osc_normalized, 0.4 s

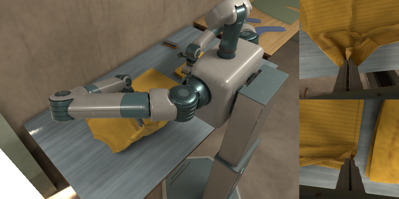R 361 -258 87, 0 0 -100, -5 -100 0, 2. L 330 220 158, -40 0 -92, 0 -100 0, 3. Base. Camera -262 748 1185, 48 -49 -73, -74 -68 -3

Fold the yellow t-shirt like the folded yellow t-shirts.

[0.116, -0.006, -0.047, 0.000, 0.000, 0.000, 1.00, 0.294, 0.006, -0.064, -0.001, -0.159, -0.020, 0.95, 0.000, 0.000, 0.000]
